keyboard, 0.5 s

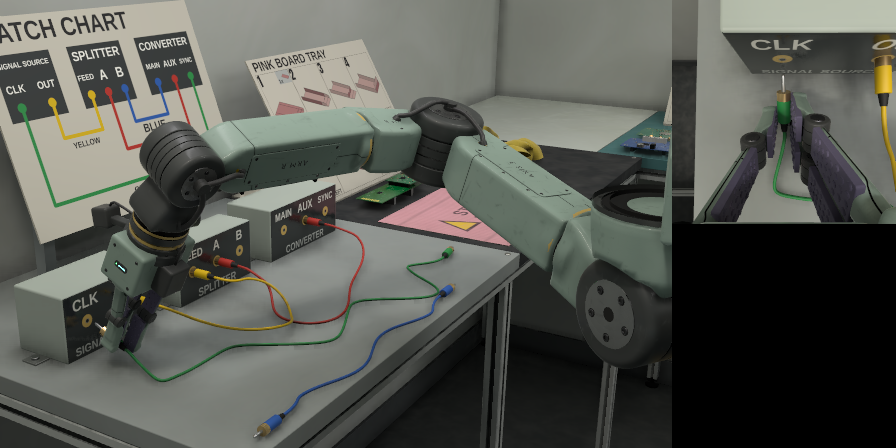R -253 448 971, -38 89 24, 53 0 85, 11. Camera 489, 0 31 95, 100 0 0

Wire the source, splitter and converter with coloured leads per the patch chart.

> a7 r11 w2 k9 e1 l14 x11
